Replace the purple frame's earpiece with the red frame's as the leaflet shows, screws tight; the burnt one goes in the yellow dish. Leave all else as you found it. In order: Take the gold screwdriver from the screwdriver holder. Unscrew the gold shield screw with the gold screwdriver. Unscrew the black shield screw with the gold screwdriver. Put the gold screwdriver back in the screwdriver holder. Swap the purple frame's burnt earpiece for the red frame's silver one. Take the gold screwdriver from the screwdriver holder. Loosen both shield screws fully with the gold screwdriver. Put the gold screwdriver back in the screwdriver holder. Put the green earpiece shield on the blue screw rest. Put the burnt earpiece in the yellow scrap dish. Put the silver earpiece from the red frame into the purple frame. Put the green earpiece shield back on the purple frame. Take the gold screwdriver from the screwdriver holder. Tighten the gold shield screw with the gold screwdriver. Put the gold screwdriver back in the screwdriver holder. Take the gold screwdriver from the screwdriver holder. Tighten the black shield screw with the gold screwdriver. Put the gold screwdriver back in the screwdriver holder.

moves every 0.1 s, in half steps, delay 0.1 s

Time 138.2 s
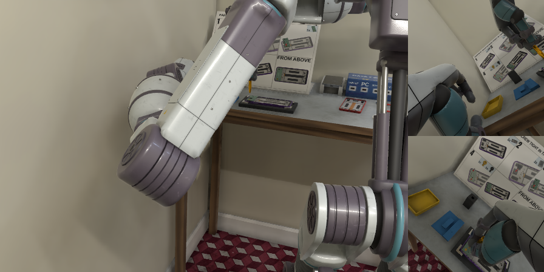C523 R540588595497598482511518598000t523557650i533565653m508560652e654521578 L488600590505573568484568429015t524467633i526417635m508446593e481589422

R503502500500470500500
R503502500500472500500
R501500498499472502500e523490499
R503500500499472502500
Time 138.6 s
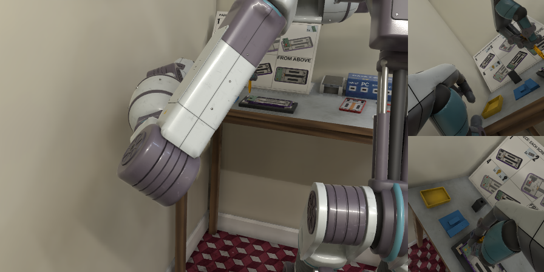C523 R541588594501598482489518598000t523557650i533565653m508560652e659520578 L488600590505573568484568429015t524467633i526417635m508446593e481589422

R503500502499472502500
R502500501499474502500
R502500501500476500500
R502500501502478501500e516492499
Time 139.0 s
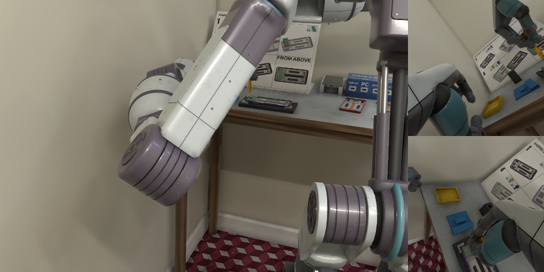C523 R542588594505598482469518593000t523557650i533565653m508560652e663519578 L488600590505573568484568429015t524467633i526417635m508446593e481589422

R502500501499480502500
R501500498499488502500
hold
R500500500
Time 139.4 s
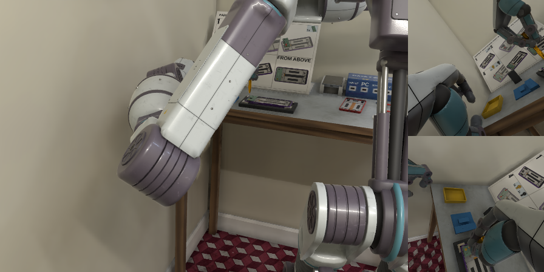C523 R542588594506598483459518589000t523557650i533565653m508560652e665517578 L488600590505573568484568429015t524467633i526417635m508446593e481589422

hold
hold
R500498500
R500496500
R500496500
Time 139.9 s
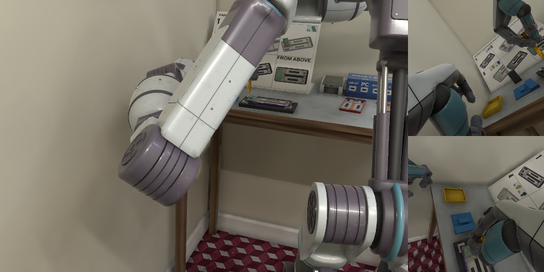C523 R542588594506598483459518589000t523557650i533565653m508560652e666517578 L488600590505573568484568428015t524467633i526417635m508446593e481589422

R500496500
R500494500
hold
R500498500
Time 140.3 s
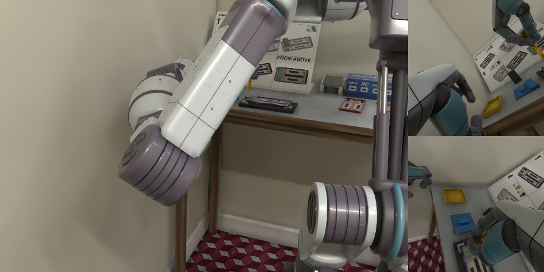C523 R542587595506598483459518589000t523557650i533565653m508560652e666517578 L488600590505573568484568429015t524467633i526417635m508446593e481589422

hold
hold
R500500500500508500500
R498500499500518500500
R497500498500522500500
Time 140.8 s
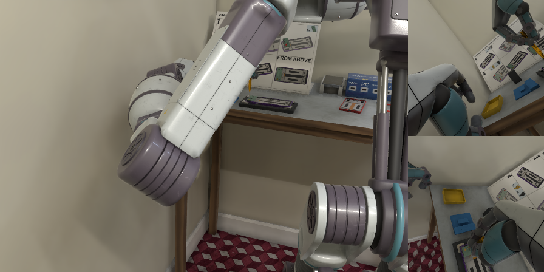C523 R542587595506598483461518590000t523557650i533565653m508560652e665517578 L488600590505573568484568429015t524467633i526417635m508446593e481589422

R496500499500524500500
R497502500501526498500e481498503
R500502500501526498500
R500500500501526498500
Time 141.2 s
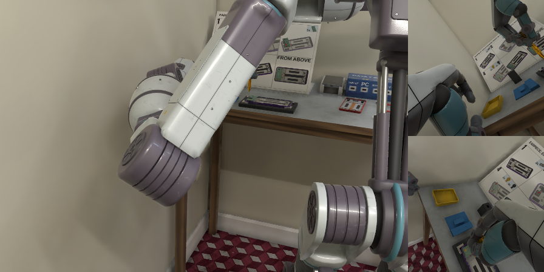C523 R541587594502598482478518596000t523557650i533565653m508560652e662518578 L488600590504573568484568428015t524467633i526417635m508446593e481589422

R497500500500528500500
R497500500500530500500
R497500500500530500500e477502501
R497500500500530497500
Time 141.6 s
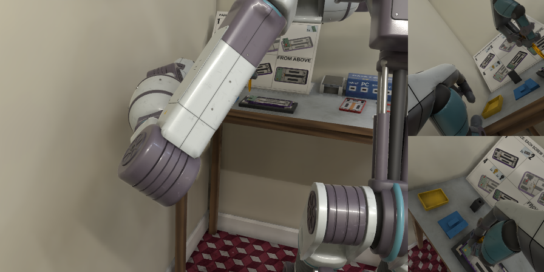C523 R541587594498598482498518598000t523557650i533565653m508560652e658520578 L488600590504573568484568428015t524467633i526417635m508446593e481589422

R497498500500532497500
R497500500500532500500
R497500500500532500500
R497500500501532498500
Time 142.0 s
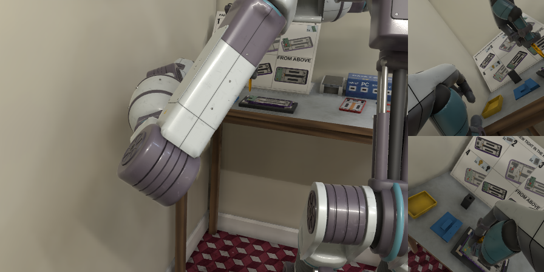C523 R540587595494598482522518596000t523557650i533565653m508560652e653522578 L488600590504573568484568428015t524467633i526417635m508446593e481589422

R497502500501532498500e473506501
R497502500501532498500
R497500500500532500500
R497498500500530500500
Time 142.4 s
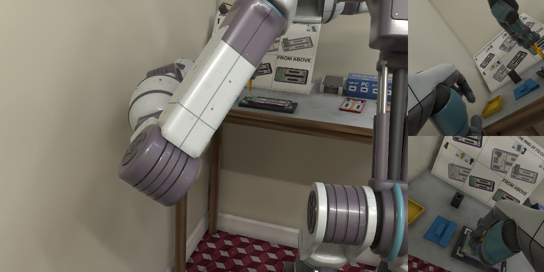C523 R540587595490598485544518588000t523557650i533565653m508560652e648524578 L488600590504573568484568428015t524467633i526417635m508446593e481589422

R499500502500530497500
R499500502500530497500e474506499
R499502502500530500500e477490501
R499500502500530500500e479476502
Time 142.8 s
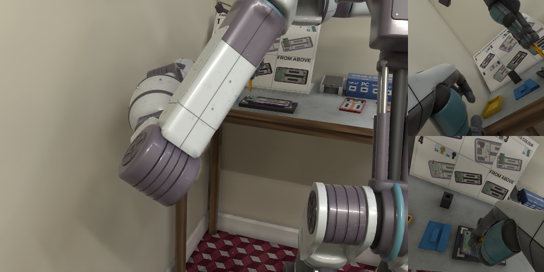C523 R539587595487598487563518575000t523557650i533565653m508560652e643527578 L488600590504573568484568428015t524467633i526417635m508446593e481590422

R499498502500530500500
R499500502500528500500
R498502503498526499500e481506499
R499500502500526497500e479486502
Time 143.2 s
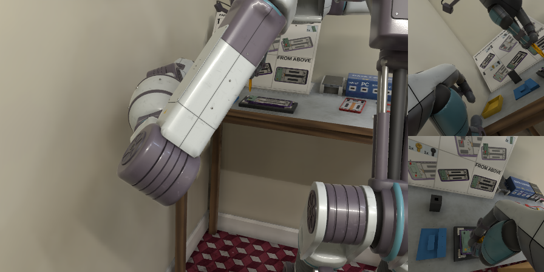C523 R539587596484598490578519559000t523557650i533565653m508560652e639526577 L488600590504573568484568428015t524467633i526417635m508446593e481589422

R497500500501524498500e482474505
R499498502500522500500
R500500503500520500500
R502500501500512500500
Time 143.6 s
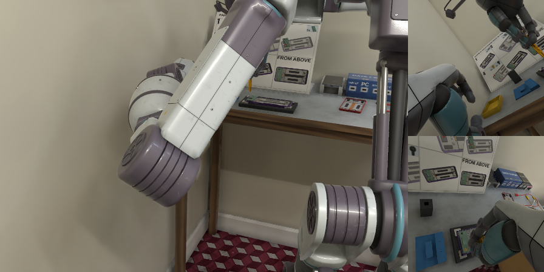C523 R538587596483598493588518544000t523557650i533565653m508560652e635523578 L488600590504573568484568428015t524467633i526417635m508446593e481590422

hold
hold
hold
R502500497502500504500
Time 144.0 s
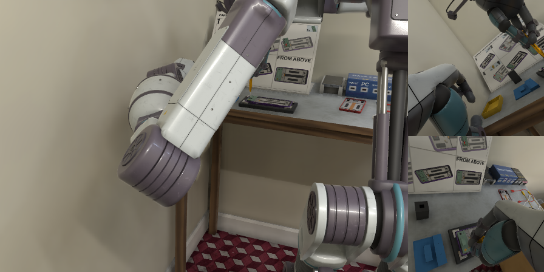C523 R539587596483598494590518539000t523557650i533565653m508560652e635524578 L488600590505573568484568429015t524467633i526417635m508446593e481590422

R503502495504502505500
hold
R501500498502500501500
Re503492500
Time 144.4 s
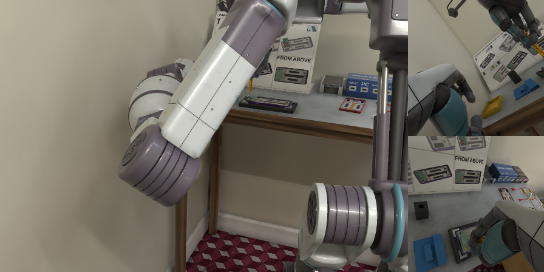C523 R539587596480598496590520539000t523557650i533565653m508560652e636525578 L488600590504573568484568428015t524467633i526417635m508446593e481590422

R500502500
hold
R498502499
hold
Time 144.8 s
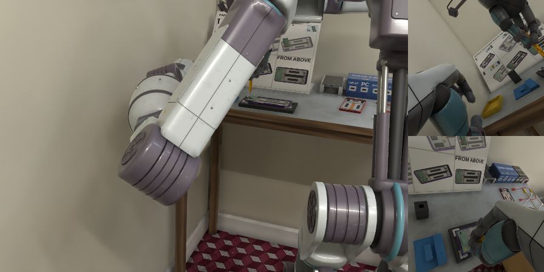C523 R539587596480598497590520539000t523557650i533565653m508560652e636524578 L488600590505573568484568428015t524467633i526417635m508446593e481589422

hold
hold
R500502500
hold
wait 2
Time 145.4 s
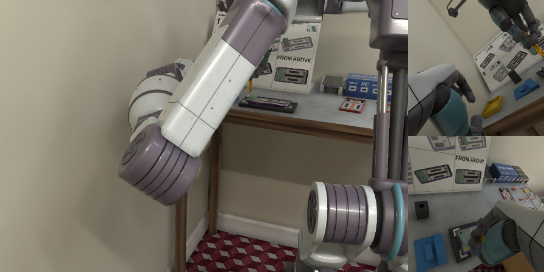C523 R539587596480598497590520539000t523557650i533565653m508560652e636524578 L488600590505573568484568429015t524467633i526417635m508446593e481589422

hold
hold
R499502502
hold
hold
hold
R500502500
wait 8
R502502501
hold
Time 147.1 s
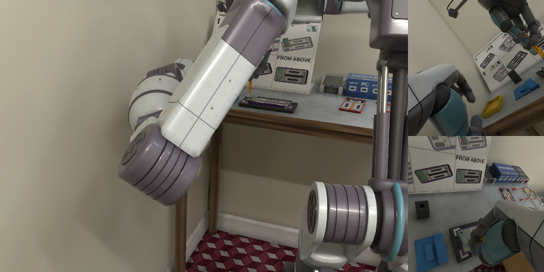C523 R539588596480598497590520539000t523557650i533565653m508560652e636524578 L488600590505573568484568429015t524467633i526417635m508446593e481589422

R501504498
hold
hold
hold
R499504502500494500500
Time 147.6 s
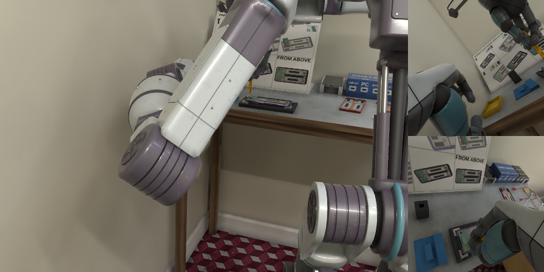C523 R539588596480598497590520539000t523557650i533565653m508560652e636525578 L488600590505573568484568429015t524467633i526417635m508446593e481589422

R500504500500488500500
R501502498500486500500
R501502498500484500500
R500502500500482500500
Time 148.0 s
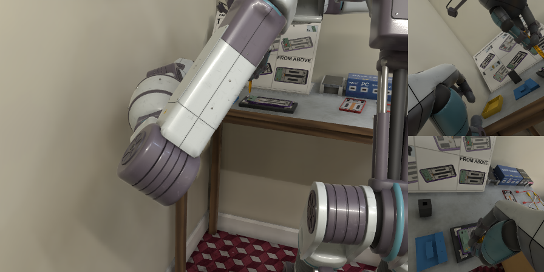C523 R539588596481598496587519545000t523557650i533565653m508560652e637524578 L488600590505573568484568429015t524467633i526417635m508446593e481589422

R500502500499482502500
R501504498499482502500
R504504498500482500500
R501502498500482500500e512486504
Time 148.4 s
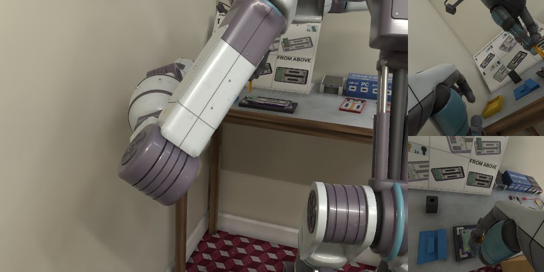C523 R539588595481598492579520558000t523557650i533565653m508560652e640522578 L488600590505573568484568429015t524467633i526417635m508446593e481589422

R500502500500480500500
R500502500500480500500
R503502500499480502500
R503502500499480502500
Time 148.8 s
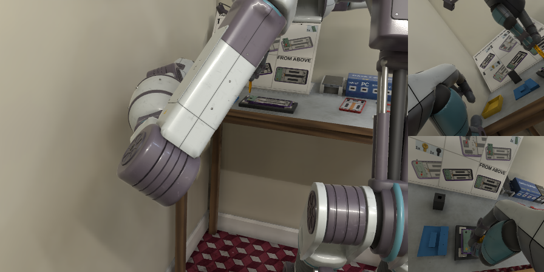C523 R539588595483598490572519567000t523557650i533565653m508560652e642520579 L488600590505573568484568429015t524467633i526417635m508446593e481589422

R500502500500480500500
R500502500500480500500
R500502500500480500500e517510500
R502502501499480502500e519528497
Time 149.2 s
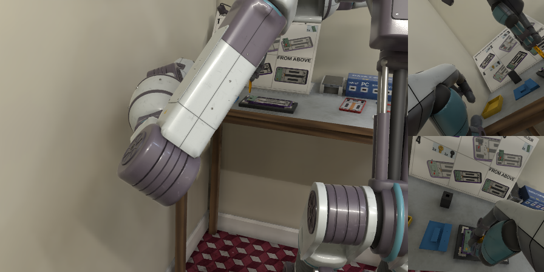C523 R539588595484598488560519577000t523557650i533565653m508560652e645518579 L488600590505573568484568429015t524467633i526417635m508446593e481589422

R503502500499480502500
R503500500500482500500
R500500500500482500500
R500502500500484500500
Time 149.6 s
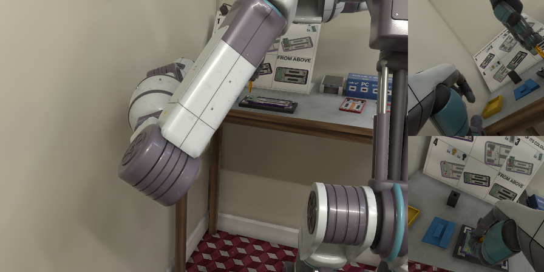C523 R540588595486598485549520585000t523557650i533565653m508560652e648521579 L488600590505573568484568429015t524467633i526417635m508446593e481589422

R501502498500484500500
R501500498500484500500e514508498
R500500500499486502500e515518496
hold
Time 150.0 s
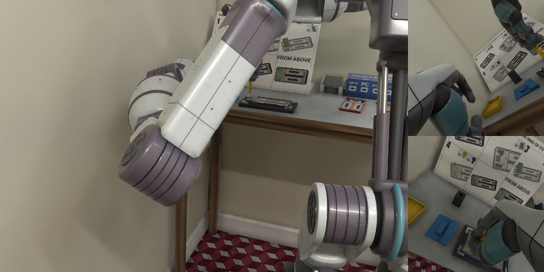C523 R540588594489598484538519591000t523557650i533565653m508560652e651521579 L488600590505573568484568429015t524467633i526417635m508446593e481589422

hold
R500500500
hold
R500500500500498500500
R502500501500494500500
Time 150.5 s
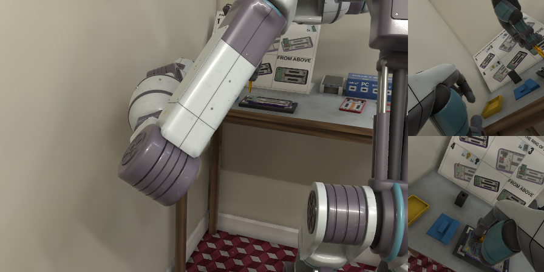C523 R540588594489598483535520592000t523557650i533565653m508560652e652522578 L488600590505573568484568429015t524467633i526417635m508446593e481589422

R503500500500488500500
R501500498500484500500
R501502498500482500500
R500502500500482500500
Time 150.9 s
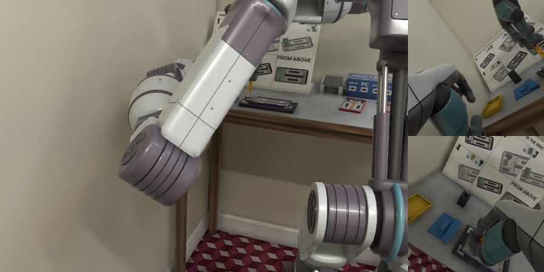C523 R541588594490598482527520594000t523557650i533565653m508560652e654521578 L488600590505573568484568429015t524467633i526417635m508446593e481589422

R502500501500480500500
R503500500500480500500
R503502500499480502500
R502502501499480502500
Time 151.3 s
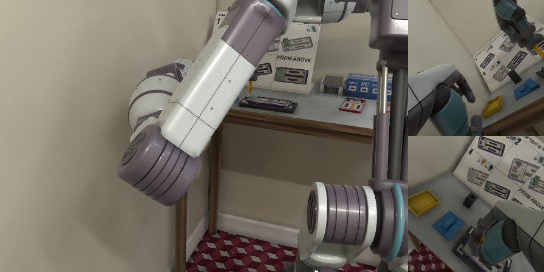C523 R541588594493598481513520597000t523557650i533565653m508560652e657520578 L488600590505573568484568429015t524467633i526417635m508446593e481589422

R502500501499480502500
R500502500500478500500e514490500
R502502501502478501500
R502502501500478500500
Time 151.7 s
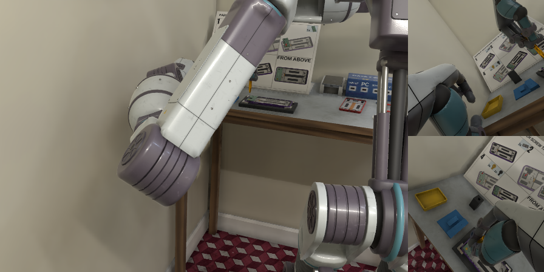C523 R541588594496598480498520598000t523557650i533565653m508560652e660519578 L488600590505573568484568429015t524467633i526417635m508446593e481589422

R502502501499476502500
R502502501499476502500
R503502502500476500500
R502502501500476500500e516490499
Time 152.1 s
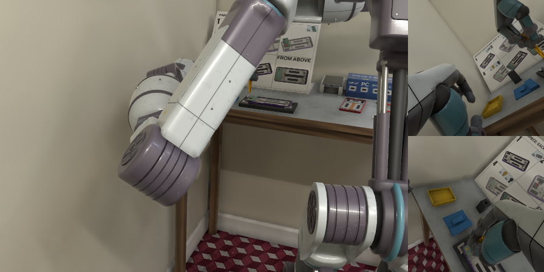C523 R542588594499598480480520596000t523557650i533565653m508559652e663518578 L488600590505573568484568429015t524467633i526417635m508446593e481589422

R502500501499476502500
R502500501499476502500
R502502501499476502500
R502502501500476500500
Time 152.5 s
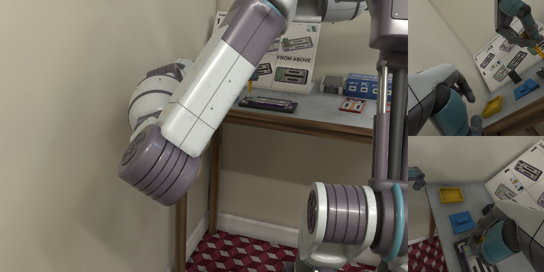C523 R542588595503598480463520591000t523557650i533565653m508560652e666517578 L488600590505573568484568429015t524467633i526417635m508446593e481589422

R502500501500476500500
R502500501500476500500
R502500501499474502500e511492498
R502500501499474502500
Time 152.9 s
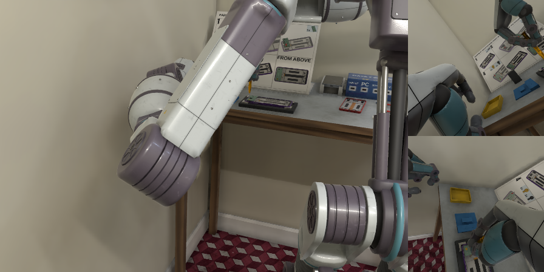C523 R543589595507598481447520583000t523557650i533565653m508560652e669517577 L488600590505573568484568429015t524467633i526417635m508446593e481589422

R502500501500476500500
R502500501500476500500
R502498504499476502500
R502498504499476502500
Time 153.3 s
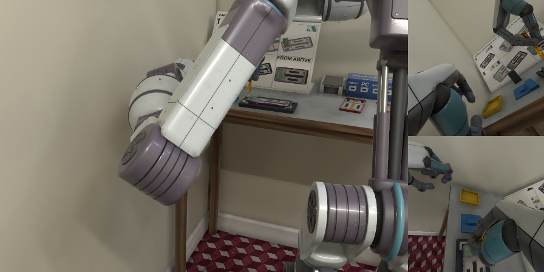C523 R543588595511598483431520569000t523557650i533565653m508560652e671515577 L488600590505573568484568428015t524467633i526417635m508446593e481589422

R502500501500476500500
R499500502500476500500
R499500502500476500500
R500500503500476500500e502494501
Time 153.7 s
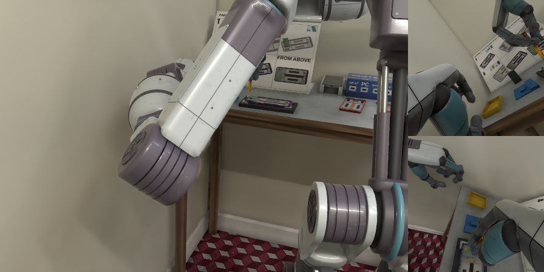C523 R544588596513598485421520558000t523557650i533565653m508560652e671515577 L488600590504573568484568428015t524467633i526417635m508446593e481589422

R500500503500476500500
R500500503499478502500
R502500501497478500500
R502500501498478499500
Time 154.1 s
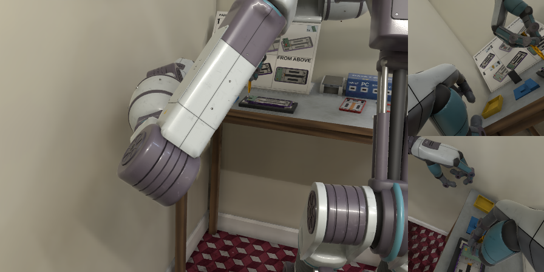C523 R544588596515598488412519542000t523557650i533565653m508560652e671515577 L488600590505573568484568429015t524467633i526417635m508446593e481589422

R500500503500478500500
R500500503500480500500
R502502501500480500500
R500500500500480500500
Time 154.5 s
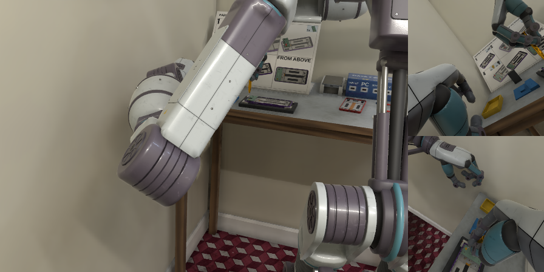C523 R544588597518598490406520527000t523557650i533565653m508560652e671516577 L488600590505573568484568428015t524467633i526417635m508446593e481589422

R500500500500482500500e494500501
R499500502500482500500
R500502503500482500500
R500502503498484499500
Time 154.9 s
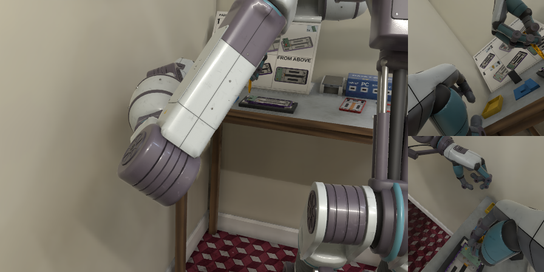C523 R544588597519598493403520514000t523557650i533565653m508560652e670517577 L488600590504573568484568429015t524467633i526417635m508446593e481589422

R500500500498486499500
R500500500500490500500
hold
hold
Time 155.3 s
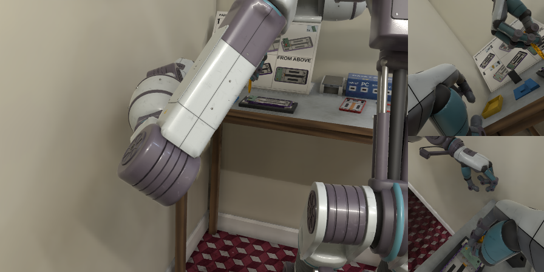C523 R544589597520598494402520503000t523557650i533565653m508560652e669518577 L488600590504573568484568428015t524467633i526417635m508446593e481589422

hold
R499498502
R499494502
R500492500
R498492499
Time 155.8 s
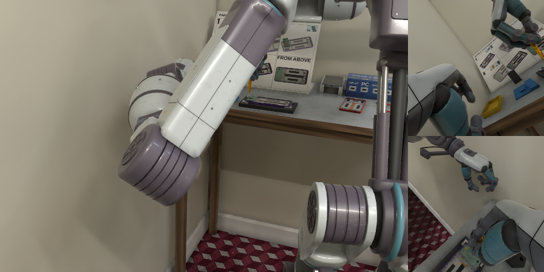C523 R544588598520598494402520503000t523557650i533565653m508560652e669518577 L488600590505573568484568428015t524467633i526417635m508446593e481589422

R498494499
R500494500
hold
hold
